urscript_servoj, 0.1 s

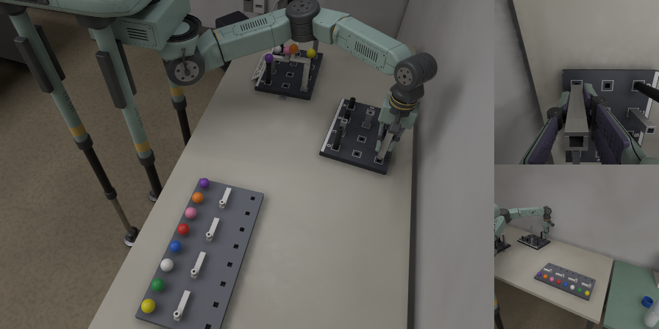R joints -35 102 88 75 79 94 56, 830 -36 95, 0 0 -100, -99 12 0, 17. Torso joints 613. Base. Camera 667 -814 876, -19 60 -78, 96 28 -1
servoj([-0.6083, 1.7755, 1.5417, 1.3084, 1.3787, 1.6483, 0.9813])
rq_move(218)
set_torso([0.613])
set_base([0.000, 0.000, 0.0000])

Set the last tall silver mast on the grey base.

servoj([-0.6099, 1.7679, 1.5473, 1.3142, 1.3844, 1.6399, 0.9782])
rq_move(254)
set_base([0.000, 0.000, -0.0001])
